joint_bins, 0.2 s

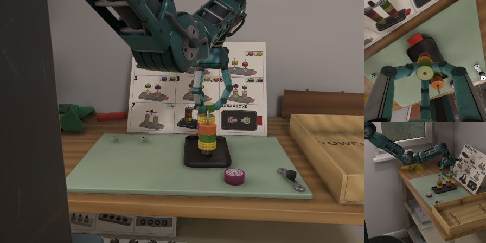R joints 27 46 65 33 -87 128, 609 -206 129, 0 0 -100, -87 -50 0, 33, tips 0 -25 152, 21 12 152, -22 13 152. Torso joints 714. Camera -232 -166 331, 96 3 -28, 3 -100 0

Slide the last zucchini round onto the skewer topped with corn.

128 127 126 128 130 126 32 128 128 128 128 128 128 128 128 129 128
